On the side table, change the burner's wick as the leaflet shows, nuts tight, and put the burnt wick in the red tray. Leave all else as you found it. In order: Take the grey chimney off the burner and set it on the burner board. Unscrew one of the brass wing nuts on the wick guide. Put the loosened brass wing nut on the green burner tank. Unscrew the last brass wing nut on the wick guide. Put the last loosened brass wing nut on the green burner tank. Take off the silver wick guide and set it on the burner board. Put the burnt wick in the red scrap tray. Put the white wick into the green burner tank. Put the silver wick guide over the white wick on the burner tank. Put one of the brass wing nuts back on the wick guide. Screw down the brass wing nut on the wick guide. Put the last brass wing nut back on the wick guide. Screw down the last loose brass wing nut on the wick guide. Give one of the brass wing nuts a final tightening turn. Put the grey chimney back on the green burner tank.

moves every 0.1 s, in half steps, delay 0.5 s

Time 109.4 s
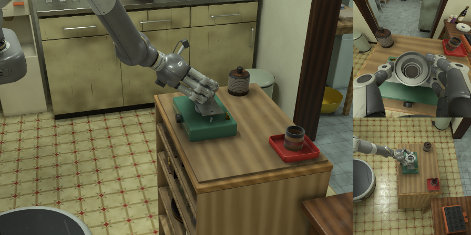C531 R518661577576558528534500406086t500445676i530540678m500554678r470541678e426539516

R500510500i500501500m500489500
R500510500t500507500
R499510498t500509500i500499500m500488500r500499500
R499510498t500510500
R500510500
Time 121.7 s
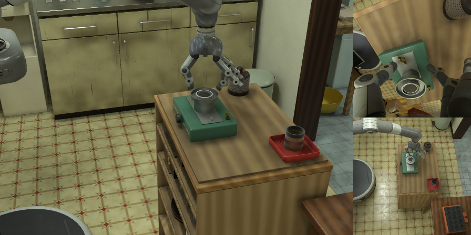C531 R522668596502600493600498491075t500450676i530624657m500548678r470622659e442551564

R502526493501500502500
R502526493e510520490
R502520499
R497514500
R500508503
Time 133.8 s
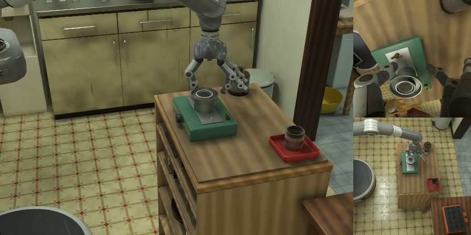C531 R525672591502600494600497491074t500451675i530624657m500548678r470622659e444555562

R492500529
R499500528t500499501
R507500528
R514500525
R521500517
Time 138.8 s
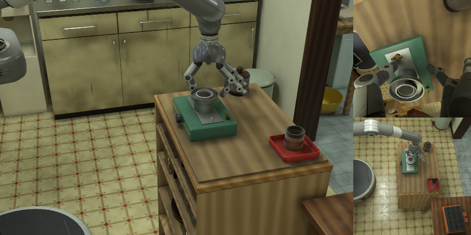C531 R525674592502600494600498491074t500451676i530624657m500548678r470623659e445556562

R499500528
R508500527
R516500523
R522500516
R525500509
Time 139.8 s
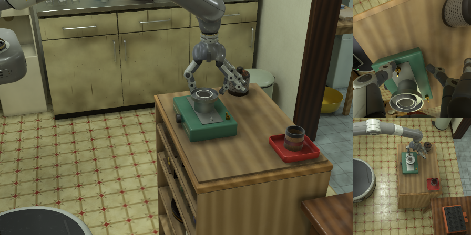C531 R526675601501600493600498491078t500447676i530624657m500548678r470623659e446561569

R498482501t500503500
R493466498t500503500
R474472470t500501500
R459490444t500499500
R467510455
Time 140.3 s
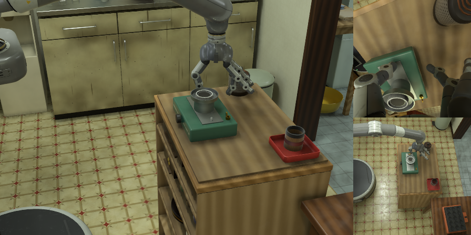C531 R531675600501600494600498491075t500449676i530624657m500548678r470623659e447565569

R488526484
R500528503
R501518504
R492506506
R485504517e497496500
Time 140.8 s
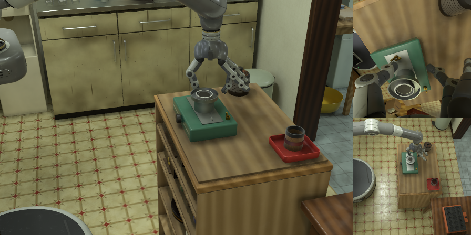C531 R525671592502600493600497491074t500451676i530624657m500548678r470623659e444555564

R486502524t500498500
R491500525
R497498525t500498499
R502500526
R508500524
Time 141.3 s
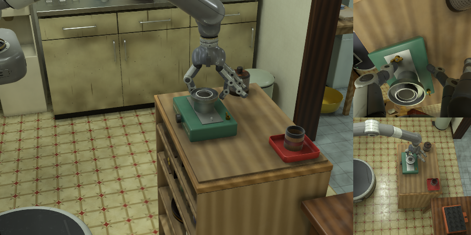C531 R524675592502600493600498491074t500451676i530624657m500548678r470623659e445556563

R514500517
R519500511t500502500
R523500507t500503500
R525500503t500504500
R524500499
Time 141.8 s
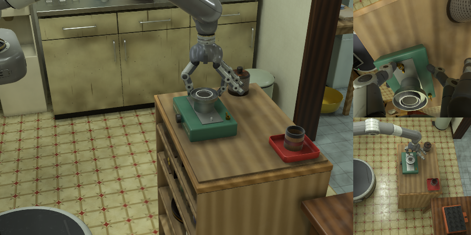C531 R523676600501600493600498491077t500447675i530624657m500548678r470623659e445557567

R523502490t500505500
R520500487
R513500490
Rt500504501
R502500496
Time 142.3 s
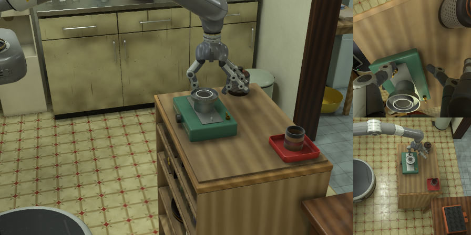C531 R528675602501600494600498491078t500447675i530624657m500548678r470623659e446562569

hold
hold
Rt500502500
R499498498
R497480500t500501499
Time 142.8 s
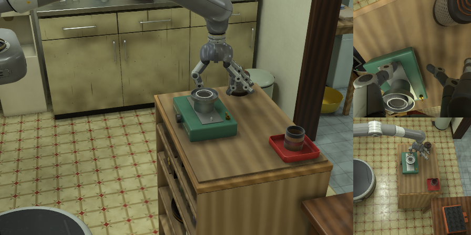C531 R531675600501600494600498491075t500450676i530624657m500548678r470623659e448566569

R496458498t500505493m500496496r500502498
R499444488502494499500t500508488m500488484
R503444475503488500500t500511483m500487482
R508452458502488503500t500510487m500489487
R509462447502488503500t500507492m500490495
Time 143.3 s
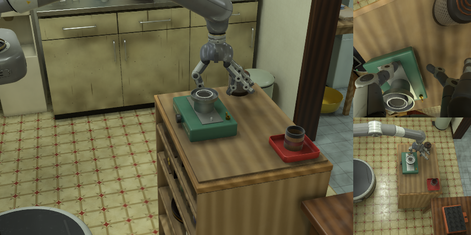C531 R531675600501600494600498490073t500452676i530624657m500548678r470623659e447565569

R512472440501488502500m500490499
R512480437501488502500t500502499m500494500
R514490436503488500500t500502500m500496499e504500459
R516496432503488500500t500505502m500498500e505506458
R514508433501488502500t500503501e506516462
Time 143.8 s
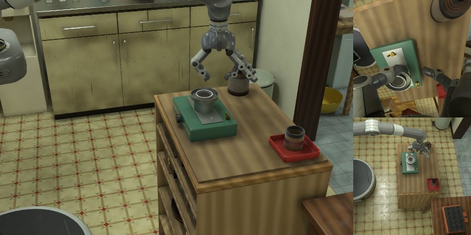C531 R533660591502600495600498500043t500466659i530624657m500531661r470622660e445556563

R515520438501488502500t500505499i500498502m500494498r500501499
R513534445503488500500t500503500i500501500m500499500r500503497
R512544453503488500500t500503499i500499501m500495498r500502498
R507552467501490502500t500502501i500501499m500502501r500505496
R505554481501490502500t500501500
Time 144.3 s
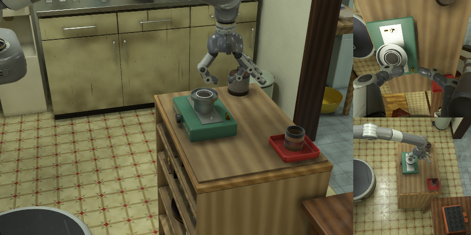C531 R536658575501600497599499510031t500470658i530624657m500524660r470622660e445555554

R504544489502492499500i500503497m500503501r500504497
R502530493502494499500r500501499
R498514497
Ri500504496
R500500500
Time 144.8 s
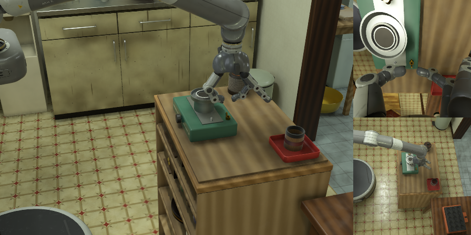C531 R539671562500600500597501523024t500474658i530622659m500522660r470624658e448566546

Rr500502498
hold
hold
R503512498500498500500r500503497
R505524496500496500500
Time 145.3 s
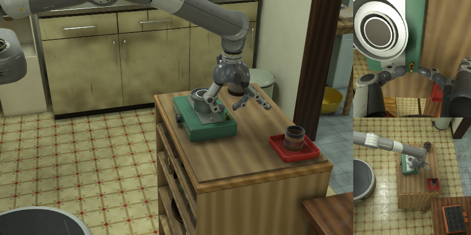C531 R539675562500600500597500525025t500474658i530622659m500523660r470623659e449568546

R503526498
R502518499t500504500i500503498m500496500r500502498
R500510500t500505500m500495500
Rm500495500
Rt500504500m500495500
Rm500495500
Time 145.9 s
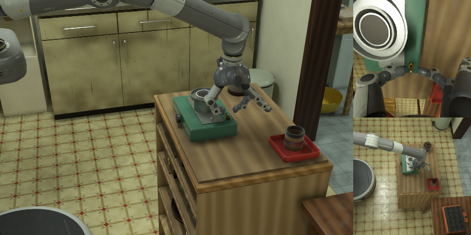C531 R540678561500600500596500527026t500474658i530622659m500523660r470622659e450572546

Rt500503500m500495500
Rt500503500m500495500
Rt500504500m500495500
Rt500504500m500495500
Rt500500499m500499499
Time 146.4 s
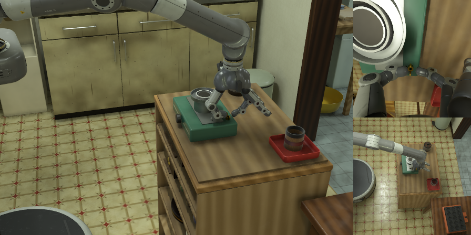C531 R540680561500600500596500527015t500479658i530624657m500517660r470621660e450573546

Rt500502498i500496503m500496497r500501499
R497500500i500493506m500495496r500497503
R496486498t500504498i500492506m500494497r500494505
R490470497i500492506r500493505
R475466494i500492506r500494505
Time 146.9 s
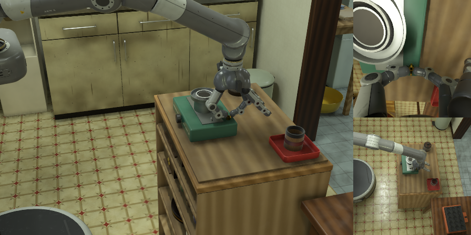C531 R540680561500600500596500527007t500482659i530625657m500512661r470621660e450573546

R457474490500502500500i500492505r500496503
R449484487i500492505r500494504
R451492485i500492505r500496502e478452472
R464504490e486474478
R479512496i500494503r500497502e494492489
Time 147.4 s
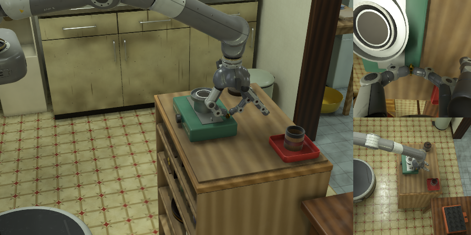C531 R538676561500600500596500527007t500482658i530615664m500512660r470614666e448566544

R490510500500502503500i500495503r500494503e498500497
hold
hold
Rr500497502
hold
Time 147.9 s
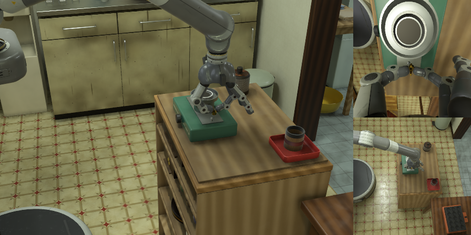C531 R527674557501600500597499526007t500482658i530605671m500512660r470608669e443555538

hold
R500502497499500498500
R502504496
R500504497
R499506498
R500508500
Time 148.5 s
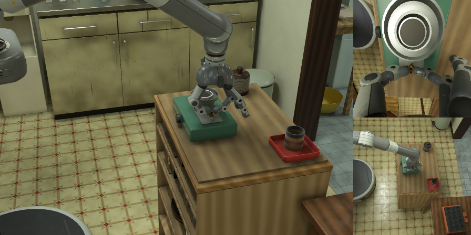C531 R526675557500600500597500525007t500482658i530600674m500512660r470601674e443555538

R500510500t500503498m500496498
R500512500t500501499m500499499
R500512500t500499500m500501500
R500508500t500497500m500502500
Rt500496500m500504500
